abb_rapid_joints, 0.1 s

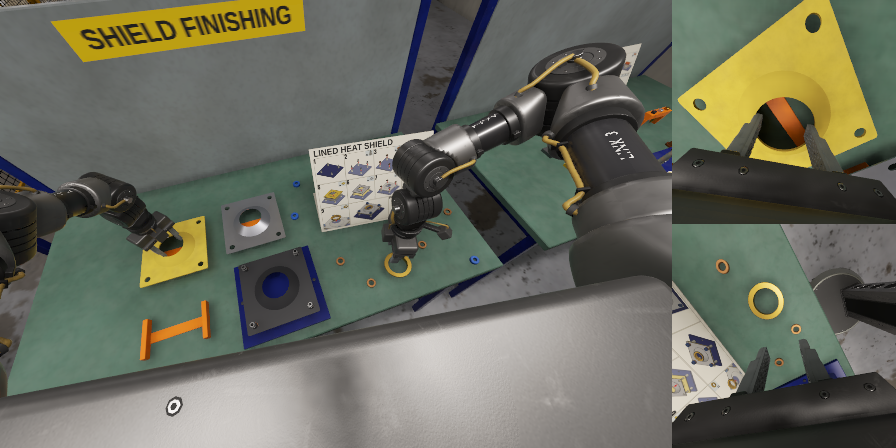R joints 91 29 -119 131 -67 -17 108, 365 -212 193, 0 0 -100, -98 18 0, 42. L joints 75 36 -124 50 -48 16 -12, 573 474 53, 0 0 -100, 81 -58 0, 59. Torso joints 941. Base. Head -10 58. Camera 118 -12 772, 52 -9 -85, -17 -98 0
T_ROB_R: MoveAbsJ [91.4,29.4,-118.5,131.2,-67.4,-17.1,108.2], vmax, fine, tool0;
T_ROB_R: g_MoveTo 41.7;
T_ROB_L: MoveAbsJ [75.3,35.6,-124.4,49.7,-47.9,16.1,-11.7], vmax, fine, tool0;
T_ROB_L: g_MoveTo 59.0;
Set_torso [940.7];
Set_base [0.0,0.0,0.0];
Set_head [-10.0,58.0];

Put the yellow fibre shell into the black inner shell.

T_ROB_L: MoveAbsJ [75.5,35.8,-124.4,50.0,-48.1,16.0,-11.7], vmax, fine, tool0;
T_ROB_L: g_MoveTo 63.0;
